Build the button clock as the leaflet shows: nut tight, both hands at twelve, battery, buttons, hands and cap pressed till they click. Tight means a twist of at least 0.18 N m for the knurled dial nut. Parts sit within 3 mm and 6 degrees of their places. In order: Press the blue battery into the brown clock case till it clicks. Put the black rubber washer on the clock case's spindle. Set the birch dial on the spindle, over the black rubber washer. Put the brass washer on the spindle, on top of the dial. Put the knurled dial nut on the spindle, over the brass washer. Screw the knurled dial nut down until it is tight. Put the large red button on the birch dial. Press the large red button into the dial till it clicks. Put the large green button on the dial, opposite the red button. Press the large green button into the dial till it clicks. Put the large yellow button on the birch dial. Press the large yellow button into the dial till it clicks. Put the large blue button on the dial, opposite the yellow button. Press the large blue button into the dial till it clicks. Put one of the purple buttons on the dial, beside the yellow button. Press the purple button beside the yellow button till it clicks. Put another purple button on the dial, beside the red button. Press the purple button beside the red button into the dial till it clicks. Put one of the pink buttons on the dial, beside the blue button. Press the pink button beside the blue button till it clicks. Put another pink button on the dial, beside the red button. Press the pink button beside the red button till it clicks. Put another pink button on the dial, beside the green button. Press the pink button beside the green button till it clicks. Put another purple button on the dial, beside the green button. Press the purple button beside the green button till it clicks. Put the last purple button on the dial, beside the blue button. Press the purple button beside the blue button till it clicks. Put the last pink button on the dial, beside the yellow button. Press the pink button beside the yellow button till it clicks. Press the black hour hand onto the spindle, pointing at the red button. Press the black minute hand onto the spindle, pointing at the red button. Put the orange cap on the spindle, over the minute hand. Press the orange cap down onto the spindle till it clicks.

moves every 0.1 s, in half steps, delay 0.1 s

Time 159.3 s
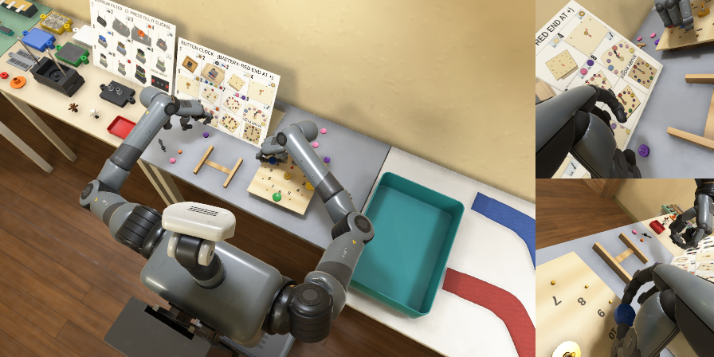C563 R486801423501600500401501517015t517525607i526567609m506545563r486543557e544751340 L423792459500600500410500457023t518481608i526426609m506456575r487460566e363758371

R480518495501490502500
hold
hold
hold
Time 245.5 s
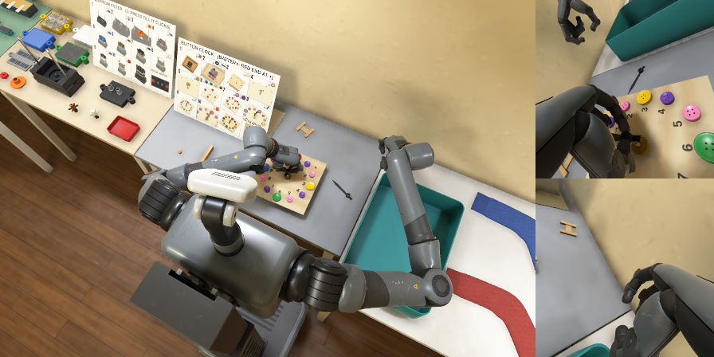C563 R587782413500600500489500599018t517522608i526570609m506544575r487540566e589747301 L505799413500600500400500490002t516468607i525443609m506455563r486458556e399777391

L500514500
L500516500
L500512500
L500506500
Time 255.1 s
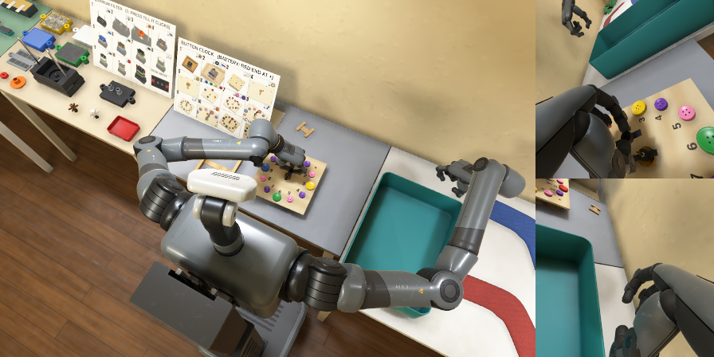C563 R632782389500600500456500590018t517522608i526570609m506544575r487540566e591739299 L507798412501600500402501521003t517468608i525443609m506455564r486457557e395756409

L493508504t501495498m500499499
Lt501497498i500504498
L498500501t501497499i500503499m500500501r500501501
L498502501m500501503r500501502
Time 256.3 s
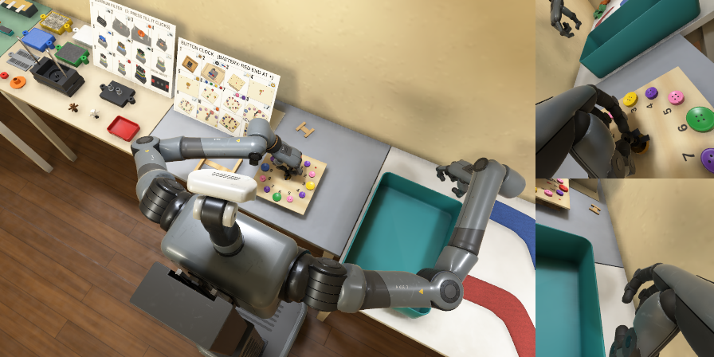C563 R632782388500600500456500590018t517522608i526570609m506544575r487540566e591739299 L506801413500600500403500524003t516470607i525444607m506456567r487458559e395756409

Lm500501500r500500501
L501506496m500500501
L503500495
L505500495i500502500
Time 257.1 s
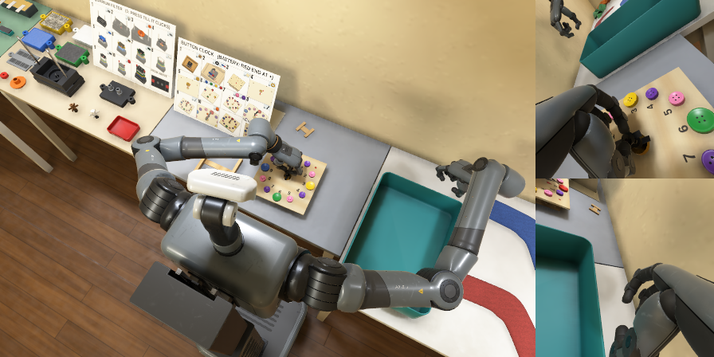C563 R632782389500600500456500590018t517522608i526570609m506544575r487540566e591739299 L506801413500600500403500524003t516470608i525445607m506456567r487459560e396756409

hold
Lt502494498
L504502493i500501499
Lt502493498i500502499m500500499r500499499
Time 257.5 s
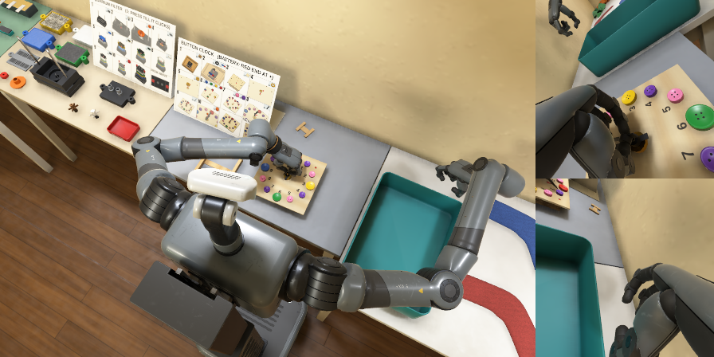C563 R632782389500600500456500590018t517522608i526570609m506544575r487540566e591739299 L506802413500600500403500524001t516469607i524447607m506456567r487459560e396757408

Lm500500498r500499498
Lt503493498i500502499m500500497
Lr500499498
L501500496m500499498
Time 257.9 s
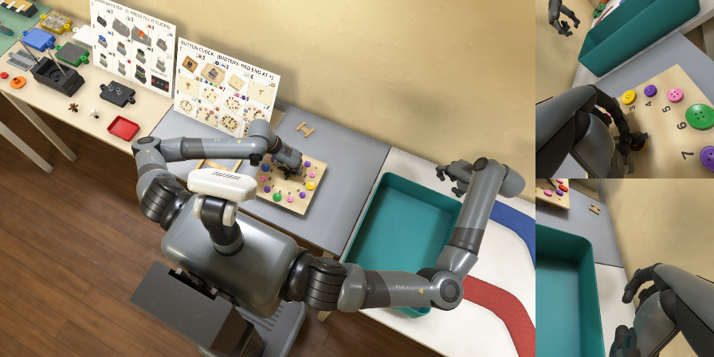C563 R632782389500600500456500590018t517522608i526570609m506544575r487540566e591739298 L506802413500600500403500524000t515468607i524448607m506456565r487458558e396757408

L500500500
L501492502r500500499
L501480502t502494498
L507466496t502493498i500505498
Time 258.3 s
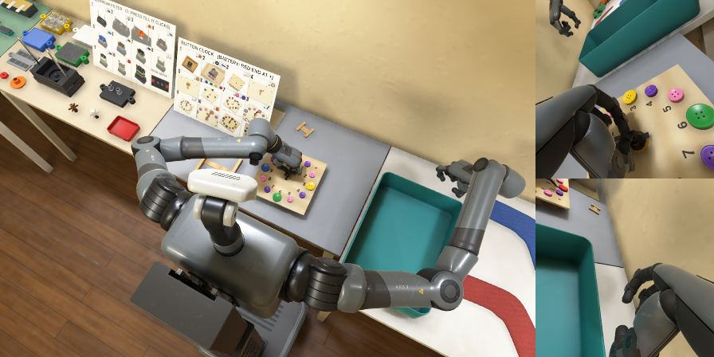C563 R632782388500600500456500590018t517522608i526570609m506544575r487540566e591739298 L506801413500600500403500524000t517466607i525447607m506455564r486457556e395756409

L520458491500498500500t501495499i500504499
L544468480500496500500
L570488467500494500500t501495498i500504498
L587502460500492500500t501494498i500505498
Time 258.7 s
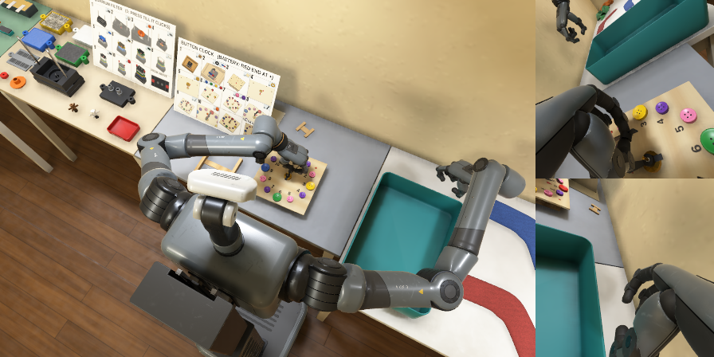C563 R632782388500600500456500590018t517522608i526570609m506544575r487540566e591739298 L515794409500600500402500521000t517466608i524447608m506455564r486457556e404757412

L590506458500492500500i500506497
L590504458502492499500
L590504458502492499500
L588506458499492498500t502494497
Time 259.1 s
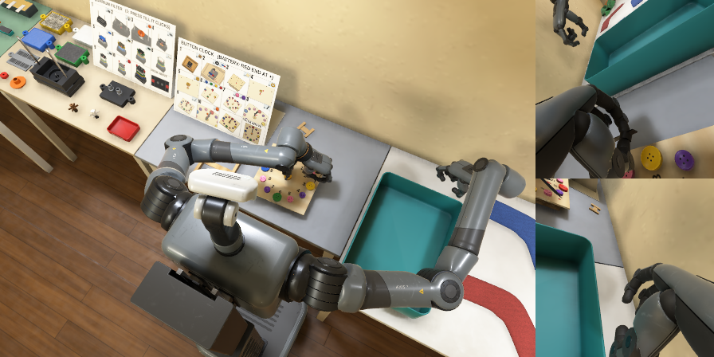C563 R632782388500600500456500590018t517522608i526570609m506544575r487540566e591739298 L535796400499600500401499516000t516466608i524448608m506455564r486457556e424762412

L588510458499492498500
L572524467501494498500
L548544477501496498500
L524560490
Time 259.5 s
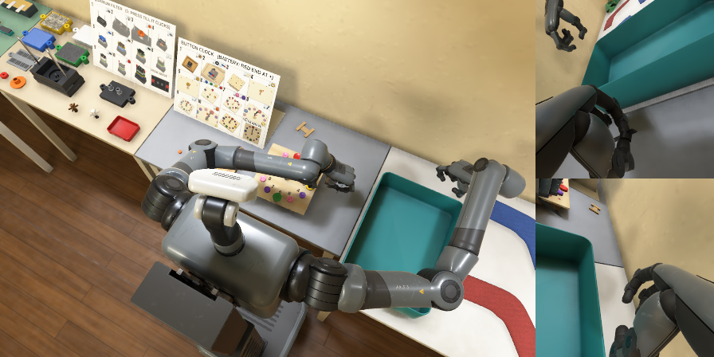C563 R632782388500600500456500590018t517522608i526570609m506544575r487540566e591739298 L550799393499600500401499512000t516466608i524448608m506455564r486457556e437764409

L508566498
L500564500
L498556501
L498536501
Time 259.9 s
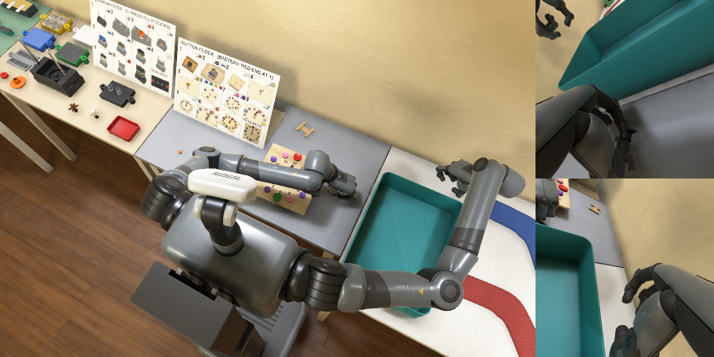C563 R632782389500600500456500590018t517522608i526570609m506544575r487540566e591739298 L552814392500600500401500511000t516466607i524448608m506455564r486457556e439769404

L498516501
hold
hold
hold
L500506500
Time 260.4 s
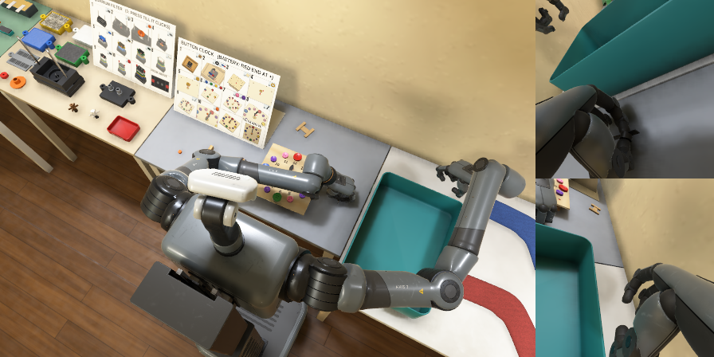C563 R632782388500600500456500590018t517522608i526570609m506544575r487540566e591739298 L552816392500600500401500511000t516466607i524448608m506455564r486457556e439770404

L500514500
L500514500
L501510502
L500506500
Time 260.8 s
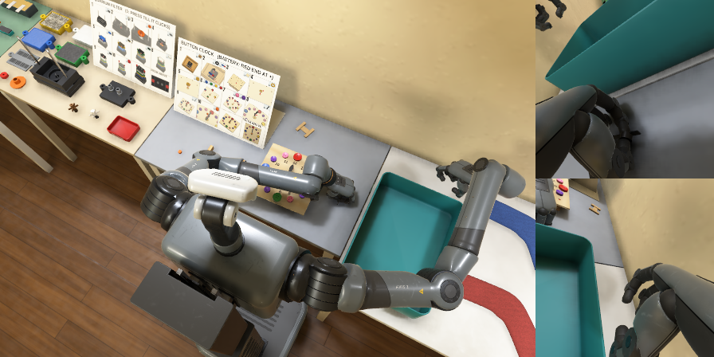C563 R632782388500600500456500590018t517522608i526570609m506544575r487540566e591739298 L552819392500600500401500511000t516466607i524448608m506455564r486457556e439770403

L500504500
hold
Lt501494498i500506496
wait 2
Lt501497499i500503498
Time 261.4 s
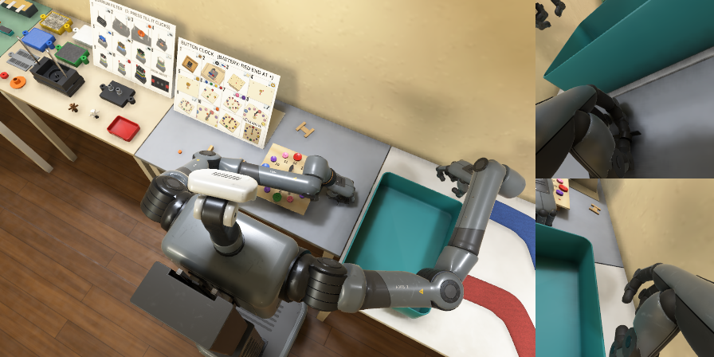C563 R632782388500600500456500590018t517522608i526570609m506544575r487540566e591739298 L552820392500600500401500511000t516466607i524448608m506455564r486457556e439770403

Lt501500500i500500501
Lt500501500i500499500
Lt500502500i500498500
Lt500502500i500498500
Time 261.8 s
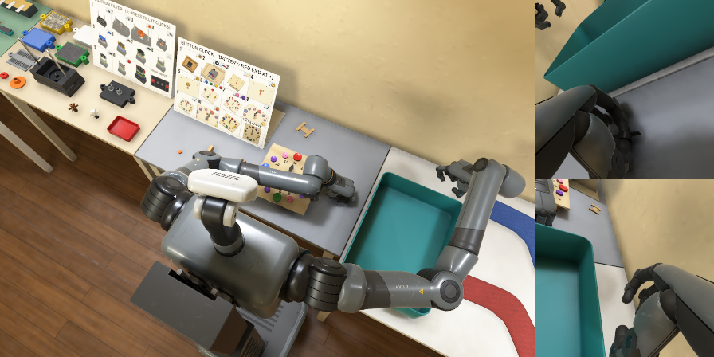C563 R632782388500600500456500590018t517522608i526570609m506544575r487540566e591739298 L552819392500600500401500511000t516467608i525446609m506455564r486457556e439770403

Lt500503500i500497500
Lt501509501i501489500m500501504r500501504
Lt501511500i501489500m500502507r500501505
Lt502511500m500502507r500501505
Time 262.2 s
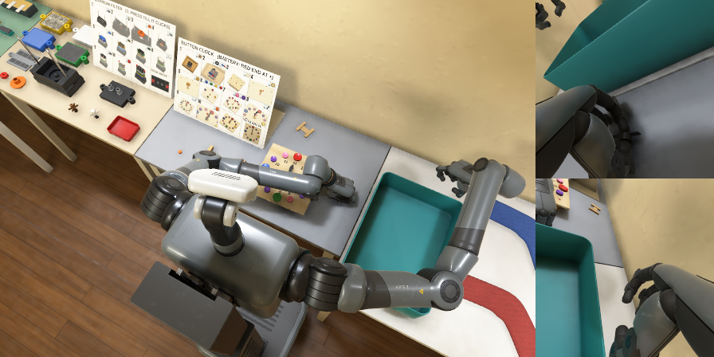C563 R632782388500600500456500590018t517522608i526570609m506544575r487540566e591739298 L552820392500600500401500511008t516472608i525439609m506456565r487458558e439770403

Lt501508500m500500506r500501505
L500496500t500499500m500499505r500501505
L500492500t500494500r500501504
L504490499m500500502
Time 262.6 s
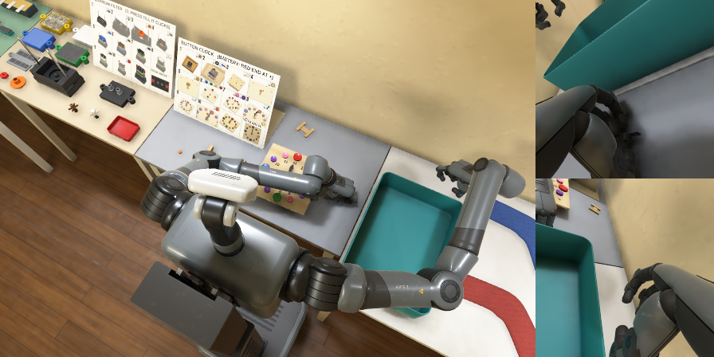C563 R632782388500600500456500590018t517522608i526570609m506544575r487540566e591739298 L552819392500600500401500511018t517479608i526434609m506456573r487459565e439770403

L508494498r500500501
L511498495r500500501
L511500493
L509498494
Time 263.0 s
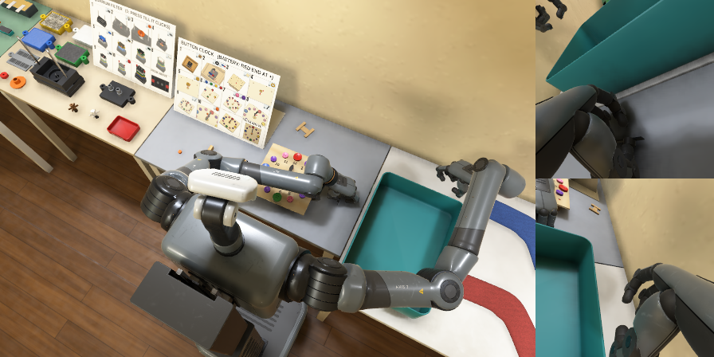C563 R632782388500600500456500590018t517522608i526570609m506544575r487540566e591739298 L554818392500600500401500511012t518474608i526434609m506456575r487460566e441770403

L507496496
L505488497
L499478496
L493476498
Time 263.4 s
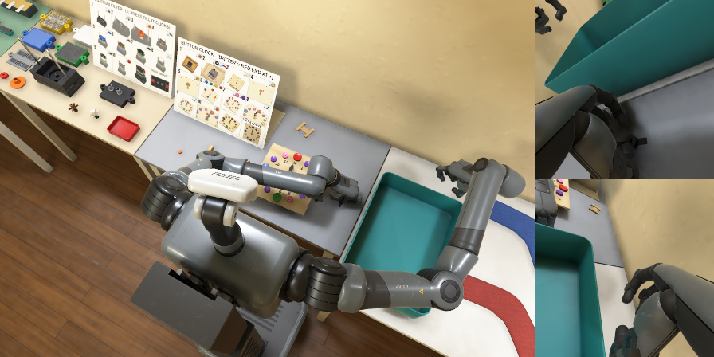C563 R632782388500600500456500590018t517522608i526570609m506544575r487540566e591739298 L555816391500600500401500511012t518474608i526434609m506456575r487460567e442769403

L491482498
L493488498
hold
hold
